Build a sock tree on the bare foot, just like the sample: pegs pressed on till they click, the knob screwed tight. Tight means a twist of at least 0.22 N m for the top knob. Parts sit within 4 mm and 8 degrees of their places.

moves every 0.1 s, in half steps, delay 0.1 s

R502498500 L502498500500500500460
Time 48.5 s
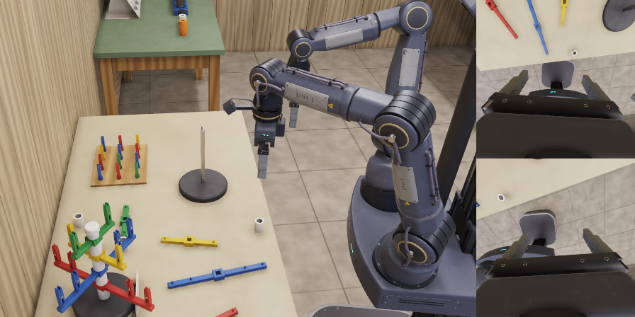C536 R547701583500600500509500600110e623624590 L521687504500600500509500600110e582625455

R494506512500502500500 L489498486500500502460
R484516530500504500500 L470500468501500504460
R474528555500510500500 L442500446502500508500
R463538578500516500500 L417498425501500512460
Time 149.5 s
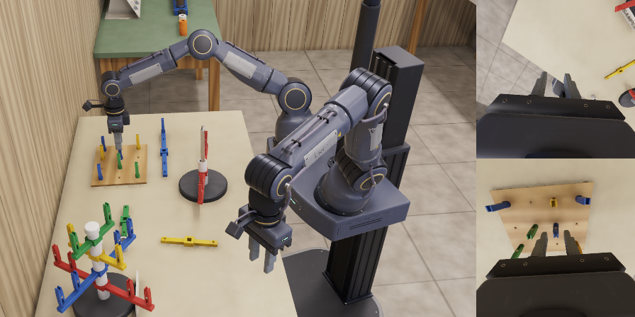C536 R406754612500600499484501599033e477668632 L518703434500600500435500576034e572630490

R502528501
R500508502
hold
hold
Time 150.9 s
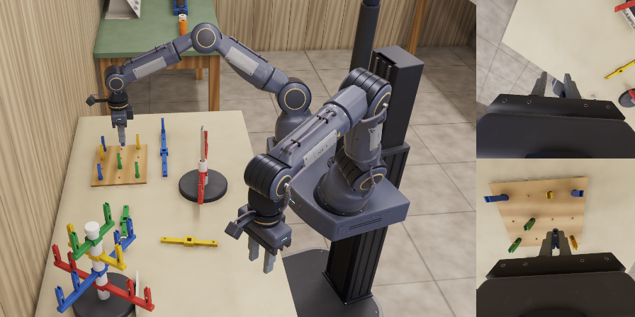C536 R410745615500600499484500599012e482659636 L518703434500600500435500576034e572630490

R584472577500504500500
R588498580
R583528573501502498500
R572552561
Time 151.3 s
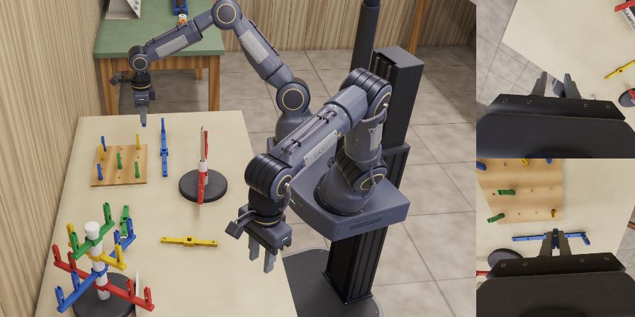C536 R428738631499600500486500599012e498645647 L518703435500600500435500576034e571631490

R551560542
R533556525500502500500
R515546513
R505536503
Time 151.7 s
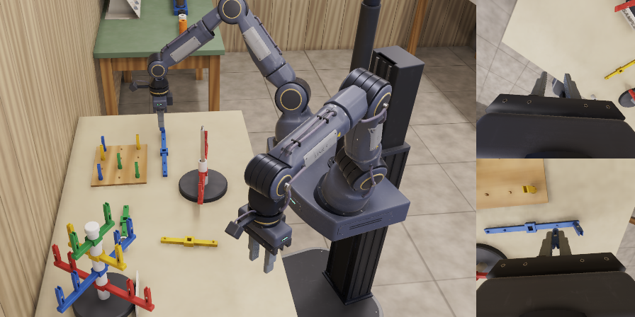C536 R439750641500600500487500599012e501644652 L518703435500600500435500576034e571631490

R502518500
R502504500
hold
hold
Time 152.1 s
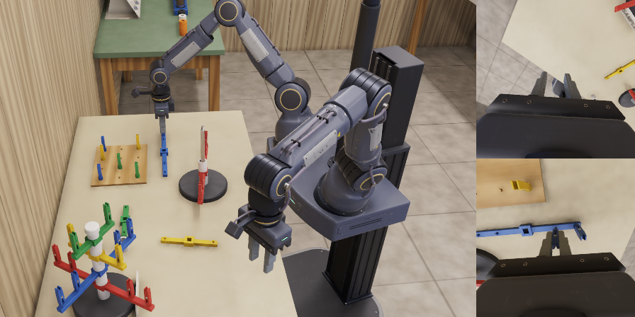C536 R440755642500600500487500599012e499646652 L518703435500600500435500576034e571631490

hold
R502506501499500502500
R503514503499498502500
R503518503
R502518501
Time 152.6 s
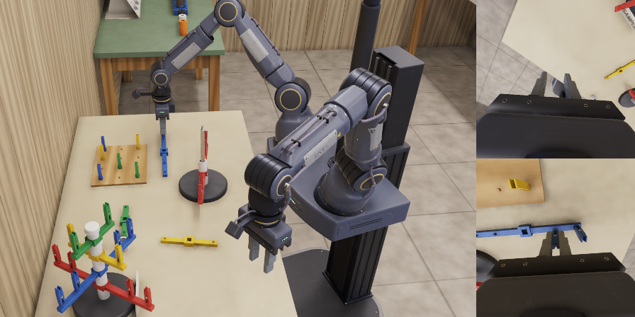C536 R440757642499600500486500599012e499647653 L518703435500600500435500576034e571631490

R502516500
R502516500
hold
hold
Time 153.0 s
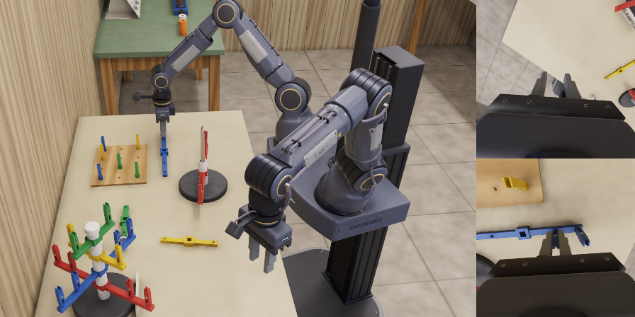C536 R440760642499600500486500599012e498648653 L518703434500600500435500576034e571631490

hold
R502504500498500500521
hold
R502502500
R502498500
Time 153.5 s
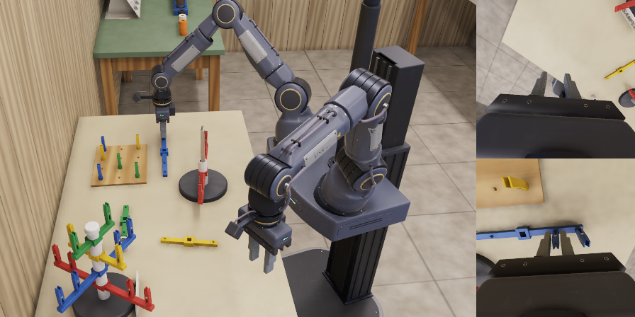C536 R440760642499600499486501599026e497648653 L518703434500600500435500576034e571631490

R502494500
R502490500
R500474500
R500454500
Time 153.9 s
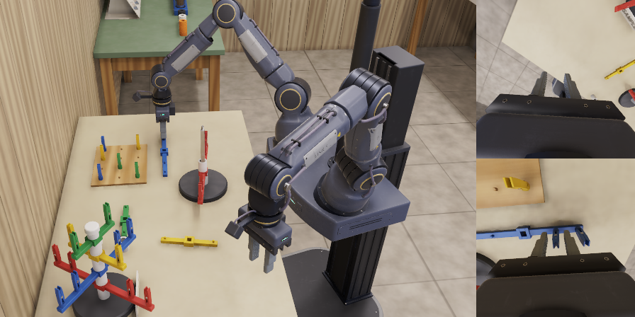C536 R440758642499600499486501599033e499647653 L518703435500600500435500576034e571631490

R498434499
R488424494
R442442479499500504500
R394470459500500510500e447538484
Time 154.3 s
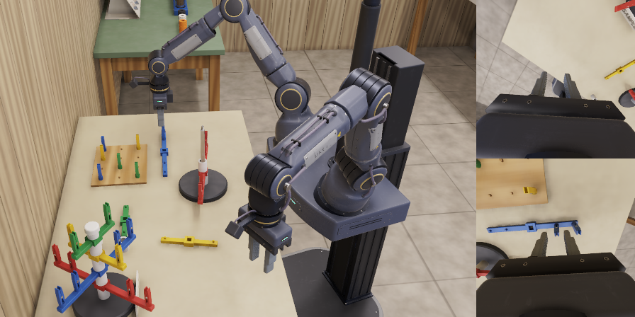C536 R437745641498600499486501599033e503643652 L518703435500600500435500576034e571631490

R373486450499500515500e431554475
R375490449498500517500e433554466
R380488452498500517500e436558462
R385490455498500517500
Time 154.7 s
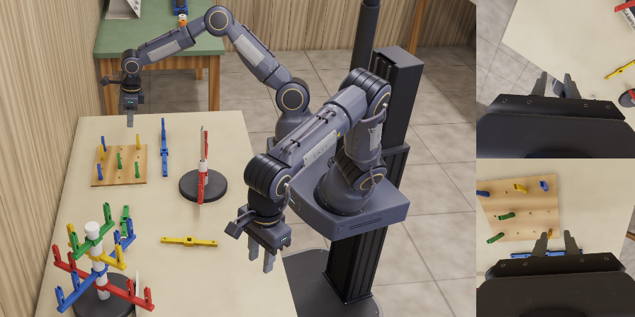C536 R410741630488599498486501599033e490652646 L518703434500600500435500576034e571630490

R403500463499502515500
R424512473500502510500
R456524486499500506500
R481530496
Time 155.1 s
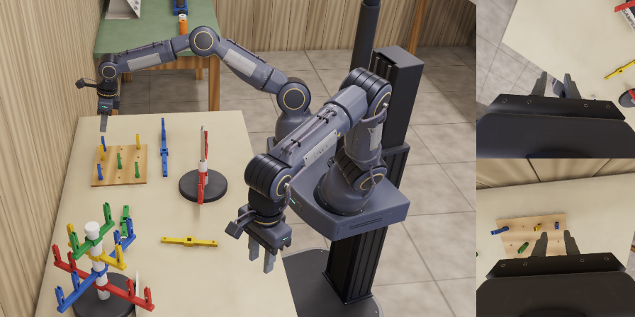C536 R390742622480598497487500599033e478666637 L518703434500600500435500576034e571630490

R496520501
hold
hold
hold
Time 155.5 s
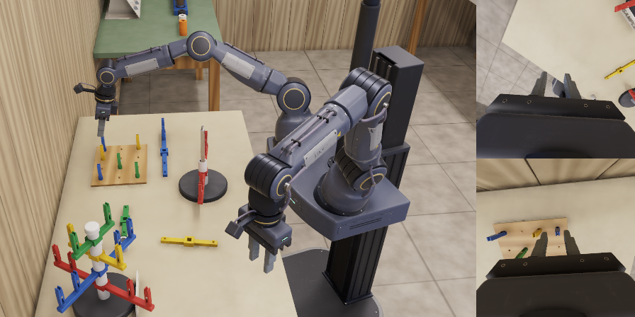C536 R389746622479598497487500599033e476670636 L518703435500600500435500576034e572630490

hold
R503530503500502500500
R504560507
R502564508500502500500
R501552506500502500467
